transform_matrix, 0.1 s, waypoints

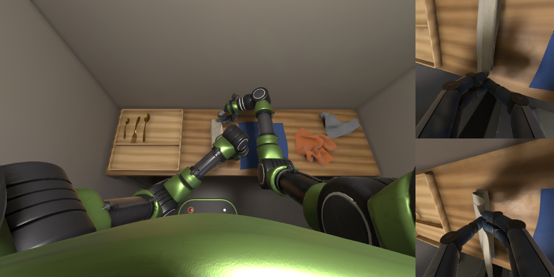R 566 -82 98, -1 38 -93, 0 -93 -38, 0, tips 0 -6 145, 12 4 147, -12 4 147. L 355 -80 98, -1 38 -92, 0 -92 -38, 0, tips 0 5 145, 12 -6 147, -12 -1 145. Base. Head 0 66. Camera 93 -1 916, 41 0 -91, 0 -100 0
right matrix: 1.000 -0.001 -0.006 0.566 0.002 -0.925 0.380 -0.082 -0.005 -0.380 -0.925 0.098; gripper: 0.000; thumb: 0.000 -0.006 0.145; index: 0.012 0.004 0.147; middle: -0.012 0.004 0.147
left matrix: 1.000 0.002 -0.009 0.355 0.005 -0.924 0.382 -0.080 -0.008 -0.382 -0.924 0.098; gripper: 0.000; thumb: 0.000 0.005 0.145; index: 0.012 -0.006 0.147; middle: -0.012 -0.001 0.145
base: 0.000 0.000 0.000
head: 0.001 1.150

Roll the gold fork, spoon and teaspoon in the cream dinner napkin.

right matrix: 1.000 -0.001 -0.007 0.565 0.002 -0.891 0.454 -0.099 -0.006 -0.454 -0.891 0.076; thumb: 0.000 0.011 0.137; index: 0.012 -0.010 0.140; middle: -0.012 -0.011 0.140
left matrix: 1.000 0.001 -0.011 0.355 0.006 -0.894 0.448 -0.098 -0.010 -0.448 -0.894 0.075; gripper: 0.001; thumb: 0.000 -0.010 0.137; index: 0.012 0.008 0.140; middle: -0.012 0.008 0.141
base: 0.000 0.000 0.001
head: 0.013 1.147
